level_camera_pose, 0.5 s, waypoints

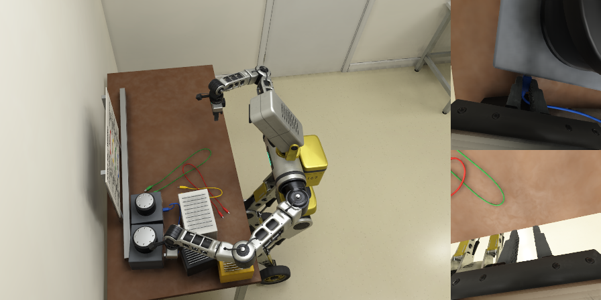R 19 1513 1306, 1 100 0, -18 0 98, 27. L -165 1649 622, -14 99 -1, -6 0 100, 14. Base. Camera 1704, 4 81 58, 100 -5 0
R505878577501600500482500598027 L459912406486599499494500600014 B500500500

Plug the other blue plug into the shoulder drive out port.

L458912406486599499494500600000
